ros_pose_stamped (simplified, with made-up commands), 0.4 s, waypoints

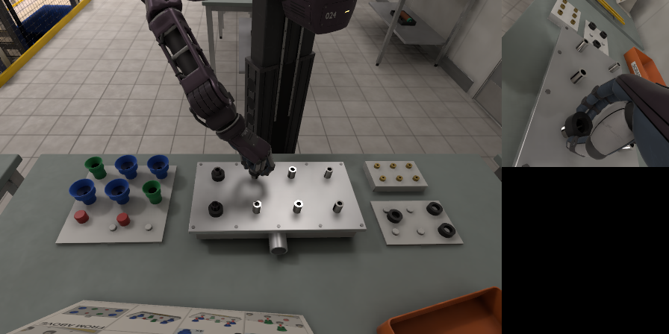R 343 -413 93, 0 0 -100, 77 64 0, 27, tips 12 19 105, 20 59 105, 5 59 105, -8 34 54, -18 33 49. Base. Camera 706 -670 583, -56 38 -74, 53 85 3
pose: {position: {x: 0.3429, y: -0.4130, z: 0.0928}, orientation: {x: -0.424, y: -0.906, z: -0.002, w: 0.001}}
gripper: {position: 0.0275}
thumb: {thumb_x: 0.0123, thumb_y: 0.0194, thumb_z: 0.1048}
index: {index_x: 0.0196, index_y: 0.0595, index_z: 0.1055}
middle: {middle_x: 0.0048, middle_y: 0.0594, middle_z: 0.1054}
ring: {ring_x: -0.0080, ring_y: 0.0343, ring_z: 0.0543}
little: {little_x: -0.0180, little_y: 0.0327, little_z: 0.0492}
base: {forward: 0.0000, left: 0.0000, turn_left: 0.000}

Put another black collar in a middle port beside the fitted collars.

pose: {position: {x: 0.3431, y: -0.4126, z: 0.0712}, orientation: {x: -0.431, y: -0.902, z: -0.002, w: 0.001}}
gripper: {position: 0.0248}
thumb: {thumb_x: 0.0124, thumb_y: 0.0224, thumb_z: 0.1038}
index: {index_x: 0.0195, index_y: 0.0592, index_z: 0.1054}
middle: {middle_x: 0.0048, middle_y: 0.0581, middle_z: 0.1048}
ring: {ring_x: -0.0081, ring_y: 0.0345, ring_z: 0.0530}
little: {little_x: -0.0178, little_y: 0.0327, little_z: 0.0492}
base: {forward: 0.0001, left: 0.0002, turn_left: 0.000}
